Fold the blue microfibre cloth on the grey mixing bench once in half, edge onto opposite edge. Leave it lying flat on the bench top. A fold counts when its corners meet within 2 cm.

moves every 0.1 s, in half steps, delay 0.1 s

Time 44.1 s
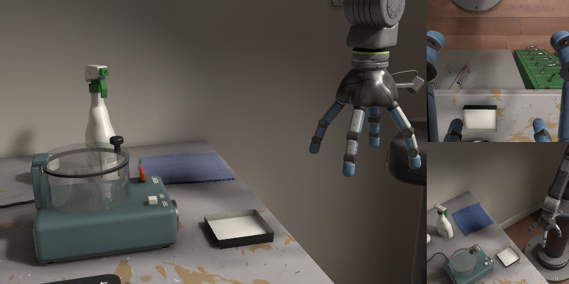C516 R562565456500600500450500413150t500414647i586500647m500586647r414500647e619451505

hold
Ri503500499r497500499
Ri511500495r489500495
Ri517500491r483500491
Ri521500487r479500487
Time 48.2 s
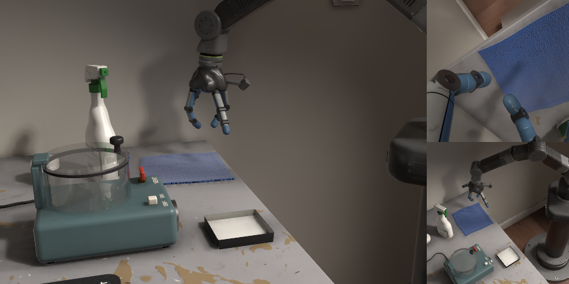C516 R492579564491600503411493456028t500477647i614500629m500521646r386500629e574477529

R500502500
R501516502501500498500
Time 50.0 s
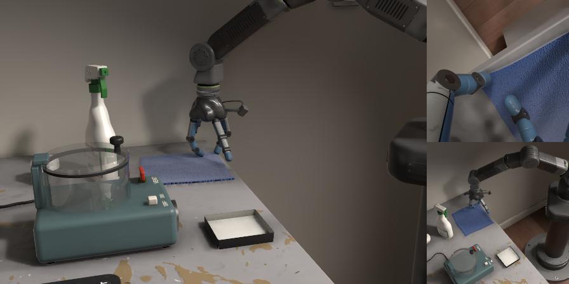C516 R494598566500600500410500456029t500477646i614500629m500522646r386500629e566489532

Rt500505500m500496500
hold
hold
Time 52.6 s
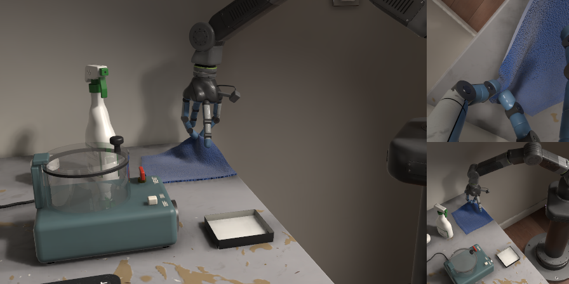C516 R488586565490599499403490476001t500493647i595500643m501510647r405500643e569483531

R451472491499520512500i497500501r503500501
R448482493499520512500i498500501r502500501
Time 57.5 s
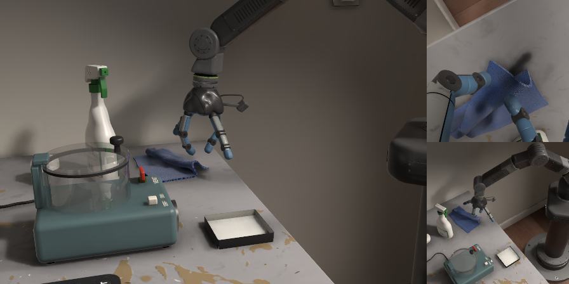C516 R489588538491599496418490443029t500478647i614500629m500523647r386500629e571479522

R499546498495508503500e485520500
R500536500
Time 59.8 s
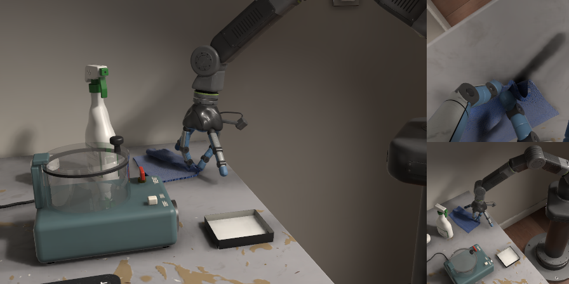C516 R488598538488599493415486450002t500495647i614500629m500513647r386500629e568483523

Rt500512492i494500505m500479489r506500505
Rt500513492i494500505m500478488r506500505
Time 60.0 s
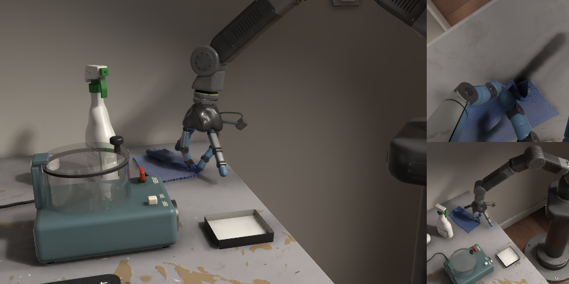C516 R488598537488599493415486450001t500495647i613500631m500512647r387500631e568483523

Ri494500505r506500505
R500496500500496500500i494500505r506500505
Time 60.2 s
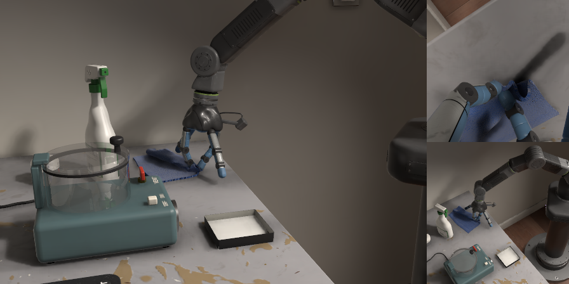C516 R488598537488599493415486450000t500495647i609500634m500511647r391500634e568483523

R498482499498490501500i493500505r507500505
R494472498497488503500
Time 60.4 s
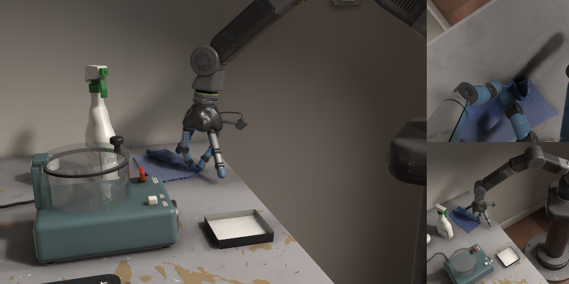C516 R488598537488599493415486449000t500495647i606500637m500511647r394500637e568483523

R490464499497486503500
R486464498497486503500i496500503r504500503
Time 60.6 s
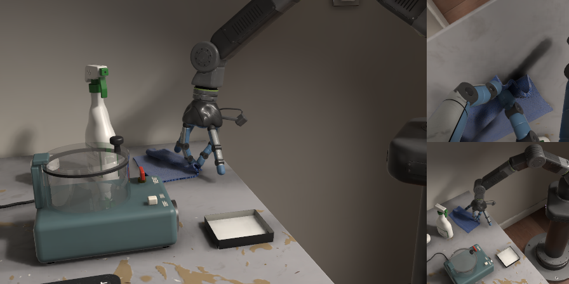C516 R487595537487599491418484446000t500495647i602500639m500511647r398500639e569482524

R484462498497486503500i495500503r505500503
R481460495497486505500i496500502m500484490r504500502
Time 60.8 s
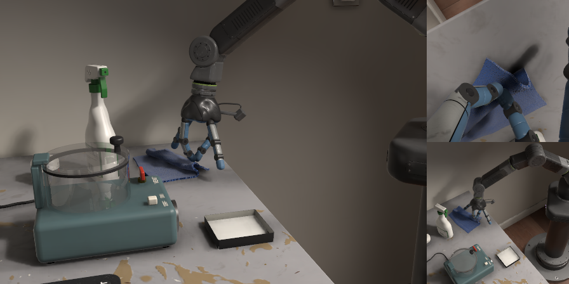C516 R486593537487599490419483443000t500498645i601500640m500507645r399500640e570481524

R479462492497486503500i499500500r501500500
R475466491497486503500i499500501r501500501
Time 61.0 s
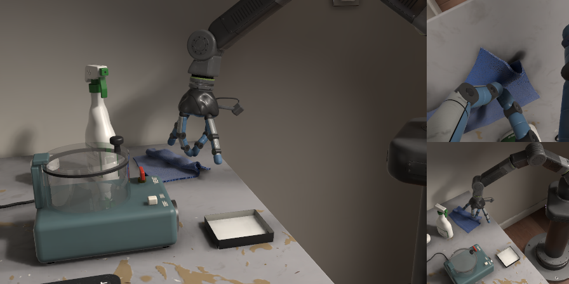C516 R484588536485598488423481439000t500497645i597500642m500508646r403500642e570481525

R474472489497486503500i496500502r504500502
R473482487495486503500i497500501r503500501
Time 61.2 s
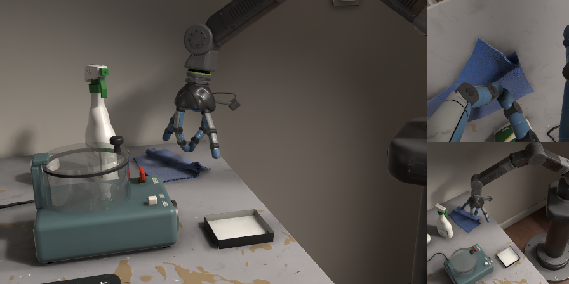C516 R483586536485598487425480437000t500497645i598500642m500508646r402500642e570481526

R471492484495486503500i501500499r499500499
R467506483497486505500t500505497i496500502m500492495r504500502
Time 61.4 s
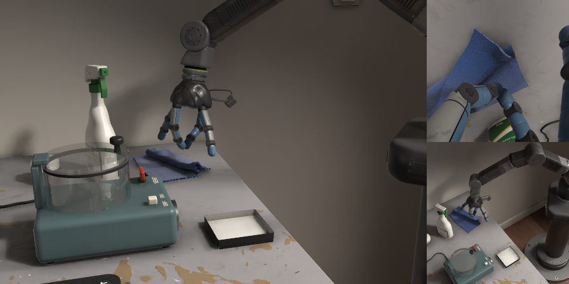C516 R480584535485598485428479434000t500497645i594500644m500508646r406500644e570481526

R466520479497486505500t500500499i496500502m500498499r504500502
R469536475497486505500i500500499m500498499r500500499
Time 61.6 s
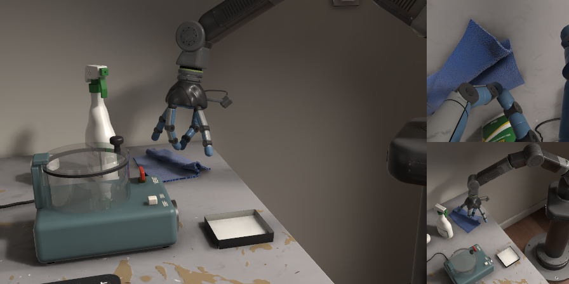C516 R478584533485597483431477431000t500497646i595500643m500508646r405500643e568483527

R473544476497486503500i505500497m500498499r495500497
R483534485i508500495r492500495
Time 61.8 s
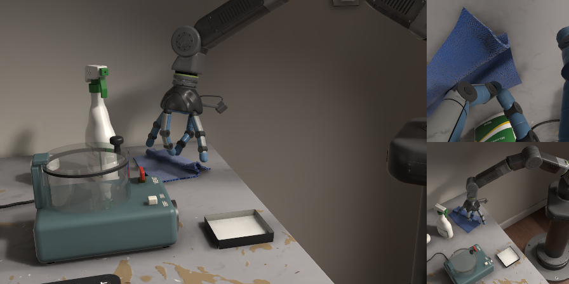C516 R474588531484597481436475428000t500495646i593500644m500508646r407500644e566487528

Ri507500496r493500496
Ri505500497r495500497
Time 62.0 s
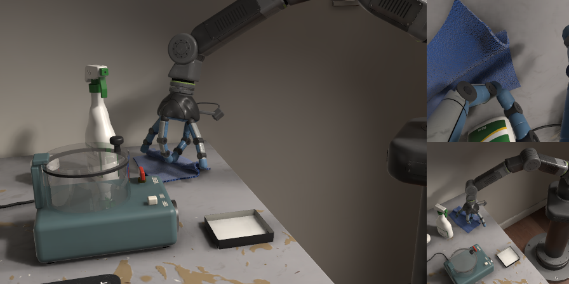C516 R473591529484597480438475426000t500495646i598500641m500509646r402500641e564490528

Ri504500498r496500498
R500500500
R500498500
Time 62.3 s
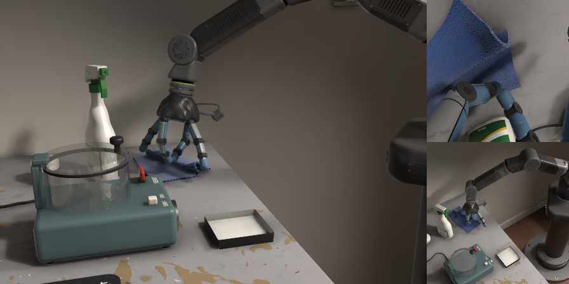C516 R472591529484597480438474426000t500495646i602500639m500509646r398500639e564490528

R504492501501502498500t500496500i503500498m500502499r497500498
R511482505503506497500t500487501i508500494m500510500r492500494
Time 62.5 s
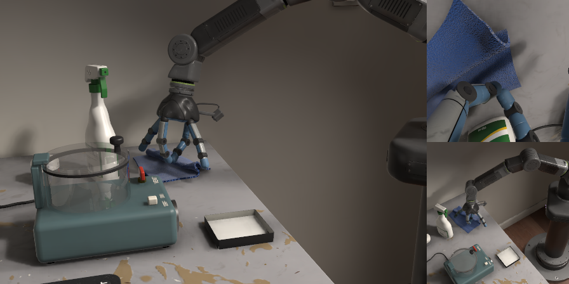C516 R472591529484597480438474426000t500495646i603500638m500509646r397500638e564490528

R520472509505512495500t500482501i511500491m500515501r489500491
R530466512508516494500t500485501i510500492r490500492
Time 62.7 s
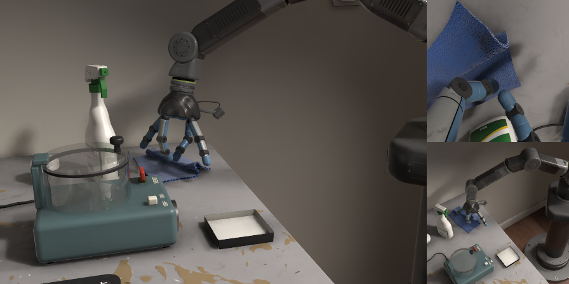C516 R474589530484597482436476427010t500487646i607500635m500513645r393500635e565489528

R537470516508518492500t500492500i506500495r494500495
R542478519509518490500
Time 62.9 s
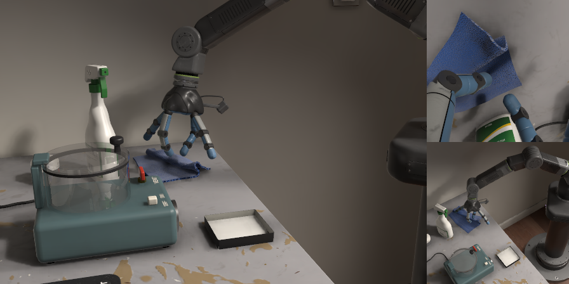C516 R476586531485598485432479430028t500477647i613500630m500522646r387500630e566486526

R544492522507518489500t500501500m500501500
R544506520507518489500t500501500
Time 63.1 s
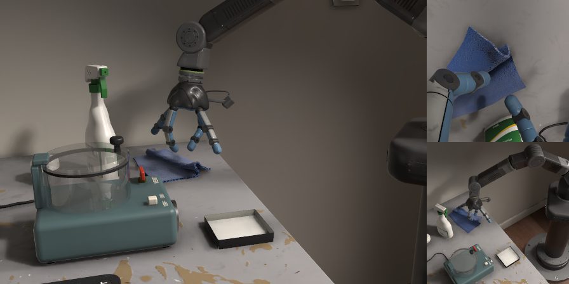C516 R480584533487598488428483433031t500476646i615500629m500523647r385500629e569483525

R541522519507518489500
R533534515509518490500
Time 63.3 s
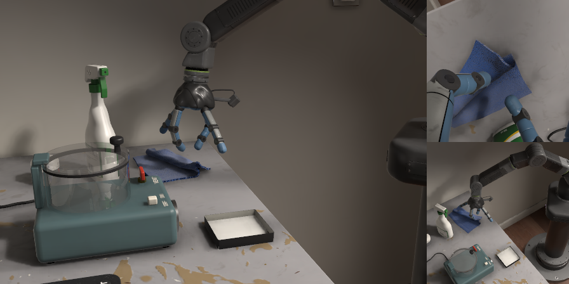C516 R483584534489599490424485436030t500477646i615500629m500523647r385500629e570481524

R524544510509518490500
R516548508509518490500
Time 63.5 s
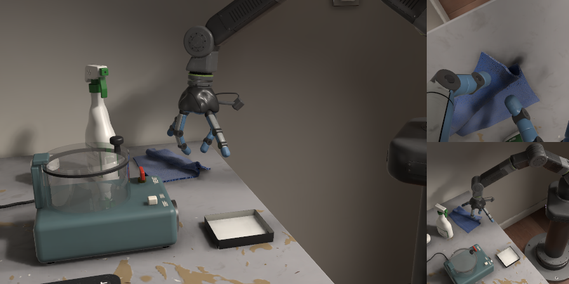C516 R487587536492599493421489440030t500477646i615500629m500523647r385500629e570481523

R509544504506514491500
R504536501504510493500
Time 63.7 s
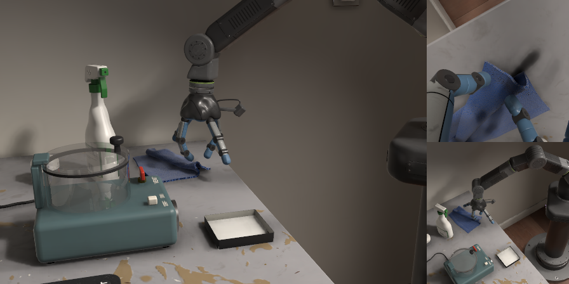C516 R489592537495600496416494446030t500477646i615500629m500523647r385500629e569482522

R502532501503506497500e487520488
R500534500
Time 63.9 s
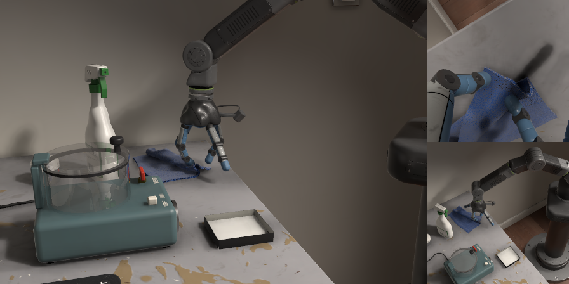C516 R489595537497600498415496448030t500477646i615500629m500523647r385500629e567484521

R500526500
hold
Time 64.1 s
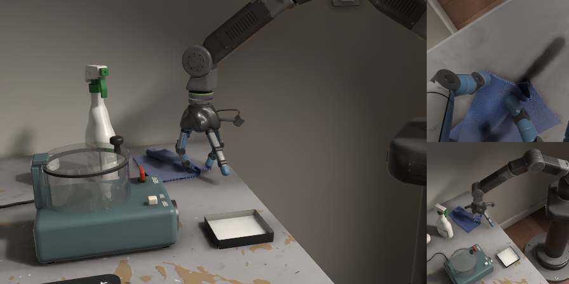C516 R489598537497600498414496449029t500477646i615500629m500522646r385500629e566486520

hold
Rt500505498i498500502m499495499r502500502
Rt500509496i494500505m499488496r506500505
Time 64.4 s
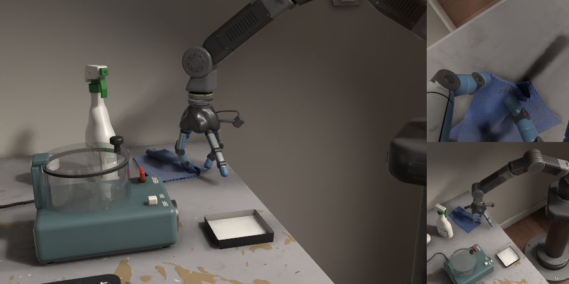C516 R488598537496600498414496449028t500478646i615500629m501522645r385500629e566486520

Rt500512495m499484493
Rt500508497i494500505m500489496r506500505
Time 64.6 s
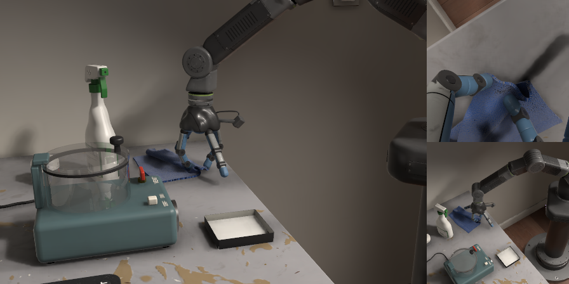C516 R488598537496600498414496449019t500482644i613500631m500517643r387500631e566486520

Rt500502500i494500505m500498500r506500505
Rt500498502i494500505m500504503r506500505
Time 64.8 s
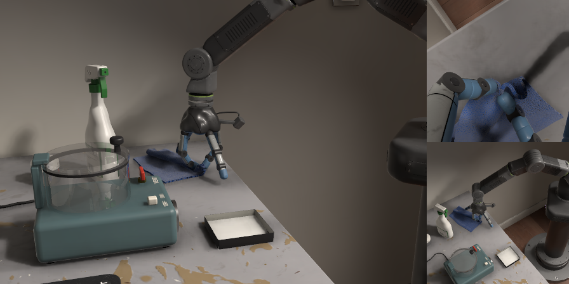C516 R489599537497600498414496449005t500488642i609500634m500509640r391500634e566487520

Ri493500505m500504503r507500505
Rt500503500i496500503m500499501r504500503
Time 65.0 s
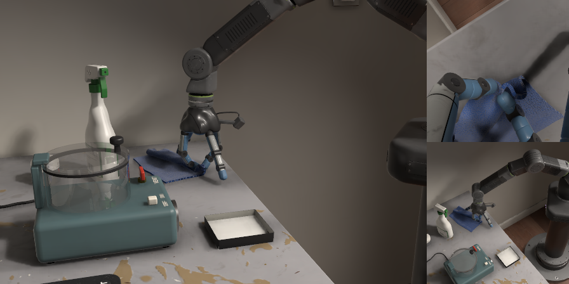C516 R489599537497600498414496449006t500487643i606500636m500509640r394500636e566487520

Rt500506497m500494498
R501494498498496501500t500507497i498500501m500493497r502500501
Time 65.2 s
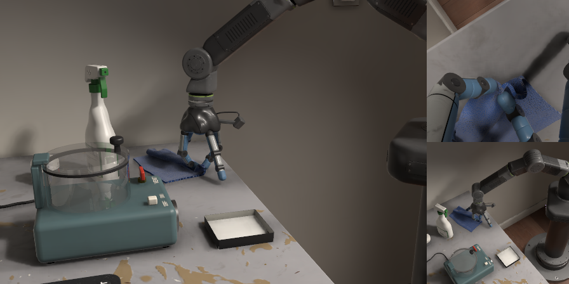C516 R489599537497600498414496449006t500487643i602500639m500509641r398500639e566487520

R499480498495490503500i499500501m500493497r501500501
R496468499495484505500
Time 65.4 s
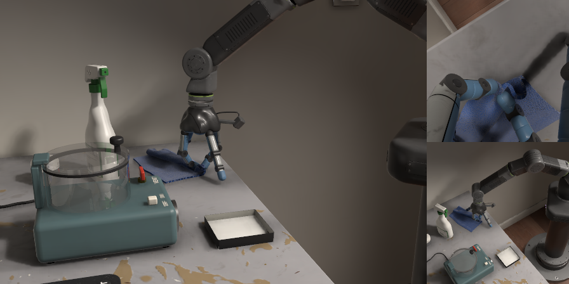C516 R489599537497600498415496448004t500489643i602500640m500508640r398500640e566487520

R490462497494480507500t500506497i498500501m500493497r502500501
R487460495494478509500i498500501r502500501
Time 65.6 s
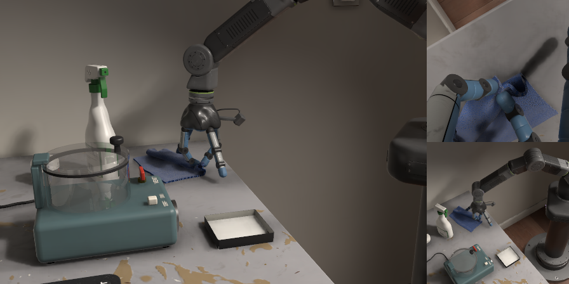C516 R489597537496600496416495446003t500489643i601500640m500508641r399500640e567485521

R483462493492478508500t500507497
R487472493492482506500i497500501m500493497r503500501
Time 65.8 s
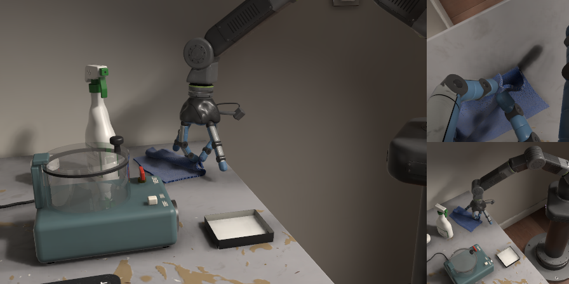C516 R488594537494600495420492441003t500489643i600500641m500508641r400500641e568483522

R492486498i497500502m500492496r503500502
Rt500507496i496500502r504500502
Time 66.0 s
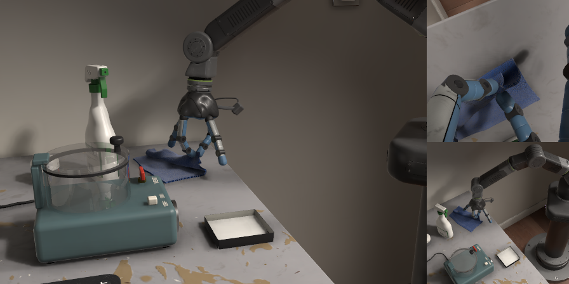C516 R486590536492599491425488435003t500490644i598500641m500508642r402500641e569482524

Rt500508496i496500502m500491496r504500502
Ri498500501r502500501
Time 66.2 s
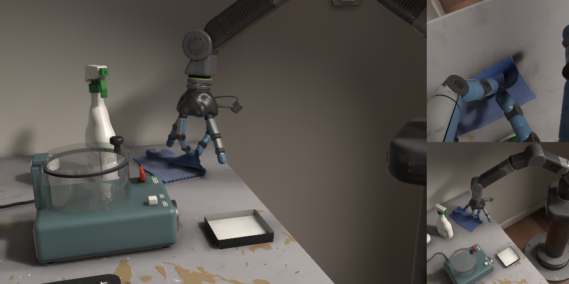C516 R486589535491599490426487434002t500489644i596500642m500508642r404500642e569482524

Ri498500501r502500501
R493496494499496504500i498500501m500491495r502500501
R486490484496490507500m500490495
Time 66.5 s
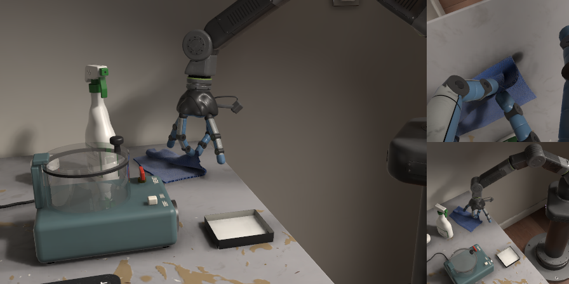C516 R486589535491599490426487434002t500489644i594500644m500508642r406500644e569482525

R478490474494486509500t500509495
R474498466492484508500i499500500r501500500
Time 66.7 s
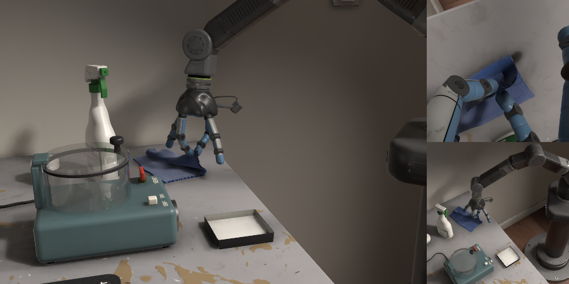C516 R485589534490599489428485432002t500489644i593500644m500507642r407500644e569482525

R473510462491484510500r501500500
R471518461491484510500i499500500r501500500
